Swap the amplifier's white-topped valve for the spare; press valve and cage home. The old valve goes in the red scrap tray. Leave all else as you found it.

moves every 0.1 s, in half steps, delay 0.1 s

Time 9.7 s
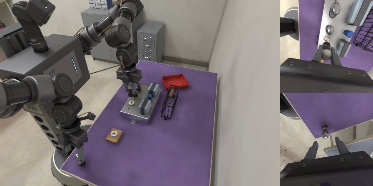C542 R432645325488597479587500451057e409545297 L484634405500600500593500464026e486549466

L552444544e471460542
L568476558e482474547
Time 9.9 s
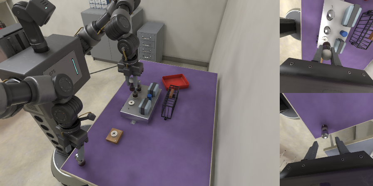C542 R432646325488597479587500451057e409545297 L487626408500600500593500464026e482544470

L581504566e502498548
L585526570e520518548
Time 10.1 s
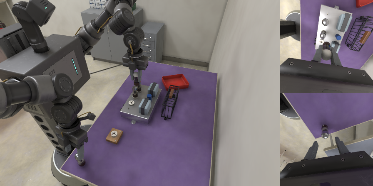C542 R432645325488597479587500451057e409546297 L495622415500600500593500464026e481541477

L585536570e524526543
L584536570e521526540
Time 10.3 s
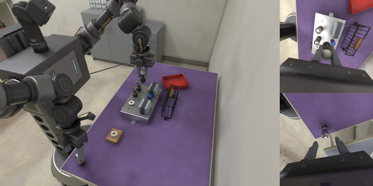C542 R432645325488597479587500451057e409545297 L502625420499600500593501464026e482542479

L579530567e521528536
L579528569e522532533
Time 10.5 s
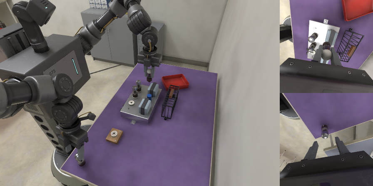C542 R432645325488597479587500451057e409545297 L512629429499600500593501464026e485547485

L584528570
L588530573
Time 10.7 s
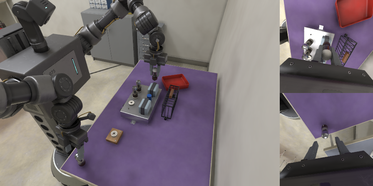C542 R432645325488597479587500451057e409545297 L520632436499600500593500464026e488550488

L587530570
L585530568
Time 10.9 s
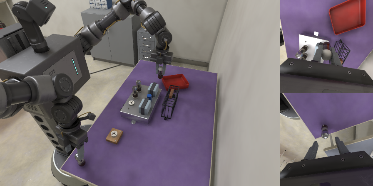C542 R432645325488597479587500451057e409545297 L529635443499600500593501464026e490553490

L581530562
L576534559
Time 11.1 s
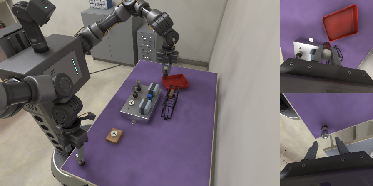C542 R432645325488597479587500451057e409545297 L536637448499600500593501464026e491555490

L571538553
L556540541e524546495
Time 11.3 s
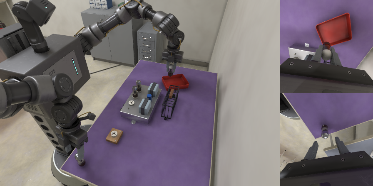C542 R432645325488597479587500451057e409545297 L545642456499600500593501464026e494560489

L536542526e522546499
L518534512
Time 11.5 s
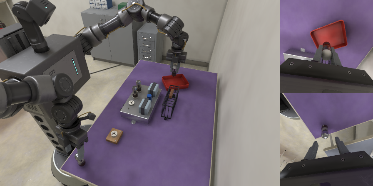C542 R432645325488597479587500451057e409546297 L550646460499600500593501464026e496565489

hold
hold
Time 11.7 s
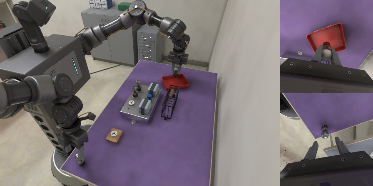C542 R432645325488597479587500451057e409546297 L552649461500600500593500464026e497567489

hold
hold
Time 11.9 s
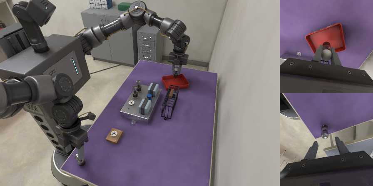C542 R432645325488597479587500451057e409546297 L552649461500600500593500464026e497567489

R498524498 L502524500
R496546499 L502546498
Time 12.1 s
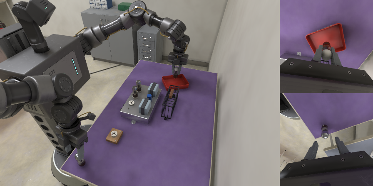C542 R432645325488597479587500451057e409546297 L552649461500600500593500464026e497567489

R498558496 L502552498
R500554498 L502538498e511532511
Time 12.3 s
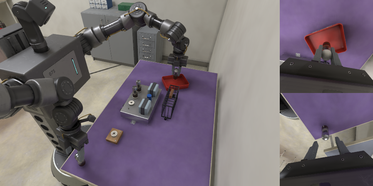C542 R432650325488597479587500451057e412549296 L552653461500600500593500464026e498570490

R500548502 L500526500
R501538504 L500520502
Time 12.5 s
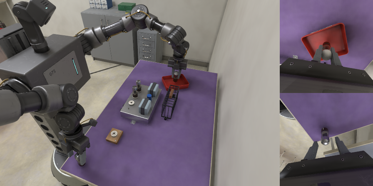C542 R432655325488597479587500451057e415553295 L552657460500600500593500464026e499572490

R502522502 L500512502
R502508500 L500506500
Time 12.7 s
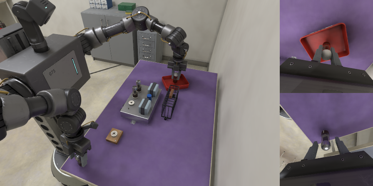C542 R432660325488597479587500451057e419557295 L552660461500600500593500464026e500575491

hold
hold
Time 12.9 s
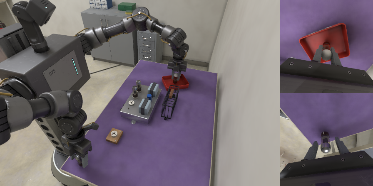C542 R432661325488597479587500451057e419557295 L552660461500600500593500464026e500575491

hold
R500500500500500500460 L500500500500500500535
R500500500500500500460
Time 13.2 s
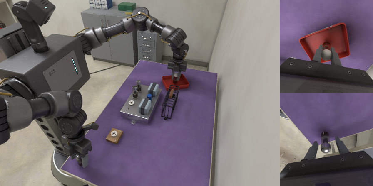C542 R432661325488597479587500451057e419557295 L552660461500600500593500464026e500575491

R500500500500500500460
R500500500500500500460
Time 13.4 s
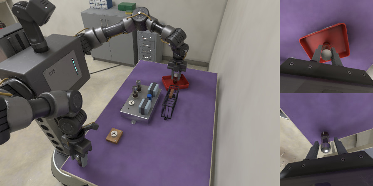C542 R432661325488597479587500451043e419557295 L552660461500600500593500464037e500575491

R500500500500500500471
hold
